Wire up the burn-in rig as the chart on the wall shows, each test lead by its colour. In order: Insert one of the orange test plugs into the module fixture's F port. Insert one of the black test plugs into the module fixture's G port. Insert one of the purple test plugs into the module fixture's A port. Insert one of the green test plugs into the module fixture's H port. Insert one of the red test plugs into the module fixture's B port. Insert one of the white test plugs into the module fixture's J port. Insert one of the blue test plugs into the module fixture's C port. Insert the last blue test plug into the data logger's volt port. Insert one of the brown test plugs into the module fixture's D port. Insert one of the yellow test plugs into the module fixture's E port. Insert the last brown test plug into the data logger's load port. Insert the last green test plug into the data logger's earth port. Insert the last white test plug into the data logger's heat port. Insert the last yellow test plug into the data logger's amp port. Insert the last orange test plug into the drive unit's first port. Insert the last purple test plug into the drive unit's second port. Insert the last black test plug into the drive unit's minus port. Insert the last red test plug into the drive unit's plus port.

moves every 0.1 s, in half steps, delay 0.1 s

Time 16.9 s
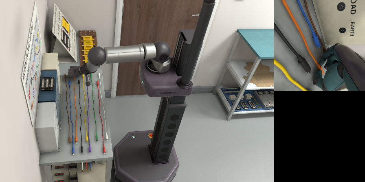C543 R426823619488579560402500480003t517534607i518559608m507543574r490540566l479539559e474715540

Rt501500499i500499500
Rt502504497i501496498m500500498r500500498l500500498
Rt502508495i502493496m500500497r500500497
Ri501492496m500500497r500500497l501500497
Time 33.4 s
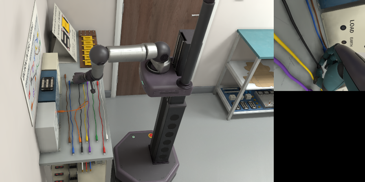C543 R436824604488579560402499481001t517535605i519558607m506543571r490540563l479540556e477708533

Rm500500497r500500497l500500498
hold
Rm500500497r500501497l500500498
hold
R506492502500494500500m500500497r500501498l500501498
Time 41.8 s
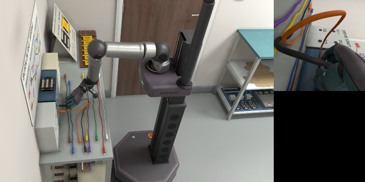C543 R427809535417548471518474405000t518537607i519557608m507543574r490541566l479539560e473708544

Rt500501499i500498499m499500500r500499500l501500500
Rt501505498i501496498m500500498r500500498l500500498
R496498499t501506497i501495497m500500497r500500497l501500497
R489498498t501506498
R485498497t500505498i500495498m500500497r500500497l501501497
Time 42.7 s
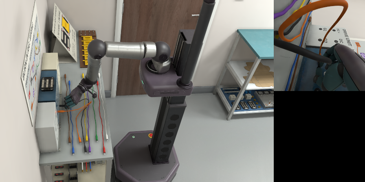C543 R425809535417549471518474405000t518537605i519555607m507544568r491540560l479540554e473708544

R473496497t500506499i501494498m500500497r499501498l500501498
R473498497t500508498i501491497
Rt500510497i502490496m500501498r500501499l500501499
Rt500510496r500501499l500501499
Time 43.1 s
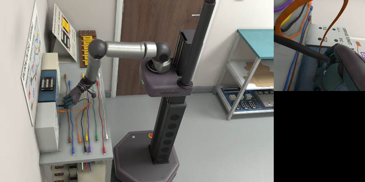C543 R424809535418549471518474405000t519537605i519555606m507544564r490541557l479541552e473708545

R483500496
Ri497491496r500501499
hold
Rt499508498i497492496
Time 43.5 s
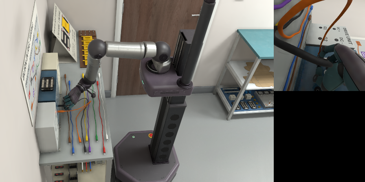C543 R423809535418549471518474405000t519537604i522556607m507545563r490542556l478542551e473708545

R488496497t501504499i499495497m500500502r500500501l500499501
R489498498500500500500t500497501i498502499m500500506r500499504l501497503
R494498498502496487500t500493504i498508501m500501508r500500506l501498507
R498498499505492470500t500493503i498509502m500500506r500499505
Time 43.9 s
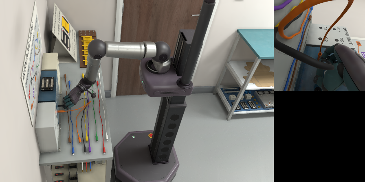C543 R423809534418549471518474405000t518536603i520557606m507544567r490541559l479539553e473708545

R500496500509488458500t500491504i498510502m500499505l500500504
R502494504511490454500t499491504i499503500r500500502
R515482510507498464500t499496502r500500502l500500502
R525466521505512477500t500501500i500499500l500500501
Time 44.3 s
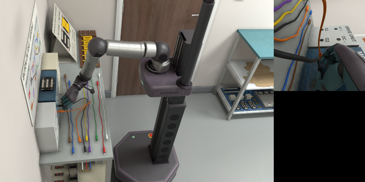C543 R423810534431566470518475405013t518527607i518566608m507544574r490541563l479539559e474704543

R534458536504526486500t500502499r500500502
R538458551504540491500r500499501
R539468564505548492500r500499501
R537480572505550492500
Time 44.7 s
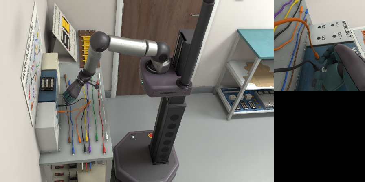C543 R428804540434572481502476403011t517528607i518565608m507544574r490541566l479539560e476694542

R534490580507552490500
R532496583505552492500e506478506
R532498586505554492500
R533498589507554493500
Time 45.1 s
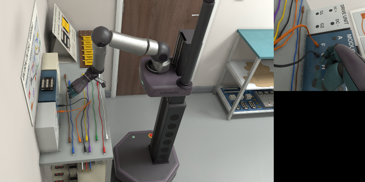C543 R434803553435576501474479406011t517529606i518565608m507544574r490540566l479539560e478688543

R532498590507554493500
R533498591507552490500
R531498592505552492500
R531500592505552492500
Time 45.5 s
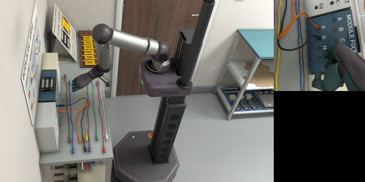C543 R438803568442578522447484417011t517529606i518565608m507544574r490540566l479539560e479685545

R531502592507554493500
R532504590508554491500
R530508589508554491500
R528510585505554492500
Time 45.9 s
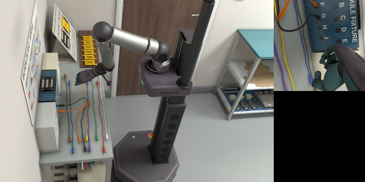C543 R443803583454580540425489435011t517529606i518565608m507544574r490540566l479539560e479683547

R526516584505554492500
R526522581505552492500
R523536577508552491500
R522548569507552493500
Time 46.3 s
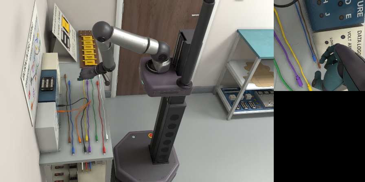C543 R448806596471580553409495459011t517529606i518565608m507544574r490540566l479539560e478684548

R517560554507544493500
R512564537504536493500
R507550519
R503528509501512498500
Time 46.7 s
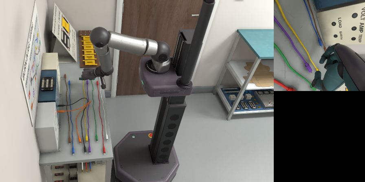C543 R451815605488579560402500481011t517529606i518565608m507544574r490540566l479539560e476691547

hold
hold
hold
hold
R500516500t500502499i500498499
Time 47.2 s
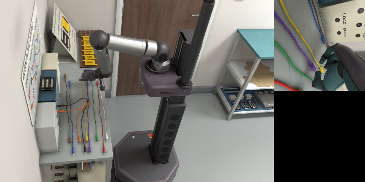C543 R451817606490579561401500484011t517529606i518565608m507544574r490540566l479539560e475695546

R497532501t501508497i501493497m500500498r500500498l500500498
R496540499t500503499i500497499m499500500r499500500l501500500
R497538501t500508497i501493497m500500498r500500498l500500498
R500526500t500498501i500500501m500500501r500500501l500500501
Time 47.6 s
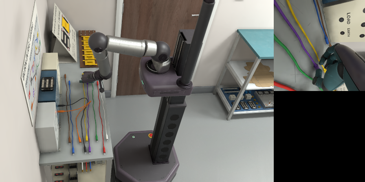C543 R450822606491579561401500484004t518534605i518561606m506543573r490540565l479539559e474698546

Rt501504499i501495499m500500499r500501499l500500499
Rt500496503i499504503m500500502r500500502l500500501
Rt500496503
Rt500494503i499505503
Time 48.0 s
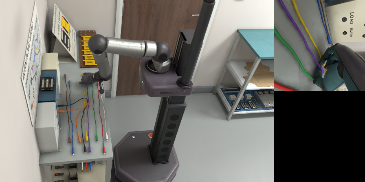C543 R450824605490579561401500484002t517535605i518559606m506543573r490540565l478539559e473701546

Ri499505504
Ri499506504
Ri499504504
Rt501502501i500498502
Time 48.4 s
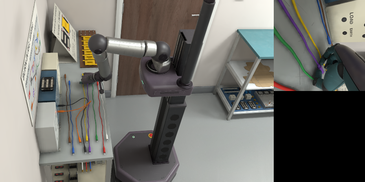C543 R450824605490579561401500484005t517532606i518560606m506543574r490540566l478539559e474701546

Rt500503501i500497502
Ri500496501
Rt501504500i501496501
Rt501501499i500499500
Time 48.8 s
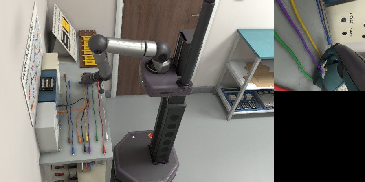C543 R450823605490579560401499484002t516534607i518558607m506543574r490540566l478539559e474701546

Rt502505497i501496498m500500498r500500498l501500499
Rt502508495i501492496m500500497r500500497l501500497
Rt502509496m500500497r500500497
Rm500500497r500500497l501500497
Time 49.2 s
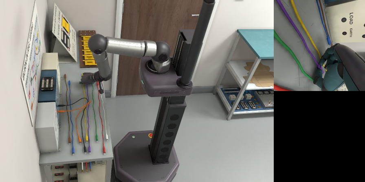C543 R450824605490579560401499484001t517534606i519558607m507543572r490540564l479539557e473701546

Rm500500497r500500497
Ri502491496m500500497r500500497l501501498
Rm500500497r500500497l500500498
hold
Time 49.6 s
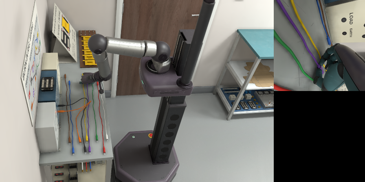C543 R450823605490579560401499484001t517535606i519558607m507543568r490540560l479540554e473701546

Rm500500497r500501497l500500498
hold
R507496500501496498500
R507480497500488500500m500501498r499501499l500501499
R507454490498478499500
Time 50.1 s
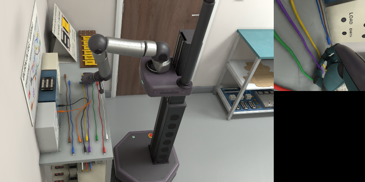C543 R450823605490579560401499484001t517535606i519558607m507543565r491541557l479540552e474701546

R503426481496468502500
R499408468496460502500t501506497i500494497m500501499r500501499l500501499
R500398457495456504500t501505498i500494498
R497396446493452503500t501506497i501494497r500502499
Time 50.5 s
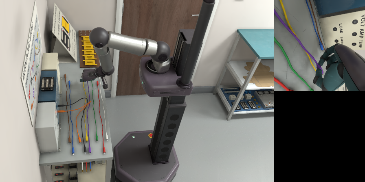C543 R450812602479580557406498467002t517535606i519557607m507545563r490542556l478541551e475692548

R497398438493450503500t501508496i501493496
R496408430493448503500i501492496
R496420423493448503500t501510495i501491495
R492434414493448503500
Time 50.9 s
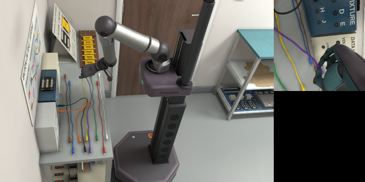C543 R448797591464581547418496443002t518534607i518557608m507545562r490543556l478541551e482677550

R491446408493448503500
R489460400493448503500e532462485
R488470394493448503500e526474479
R487480389493448503500
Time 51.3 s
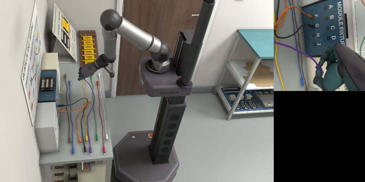C543 R446789576451581532437493423002t517534607i518557608m507545562r490543556l478541551e488667549

R486488383493448503500
R485494380493448503500
R485498380493450503500t500507497i501494497
R484498379493450503500t500506497i501495497
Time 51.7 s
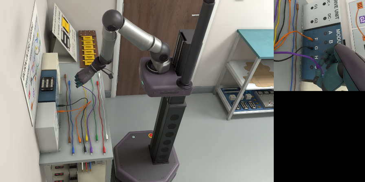C543 R444787560444581517458490410002t517534607i518557608m507545562r490543556l478541551e491665545

R484500382493448503500t500505498i501496498
R486498383493448503500t501504498m500500501
R485500388493448503500l500500501
R479502393493450503500t501505497i501495497
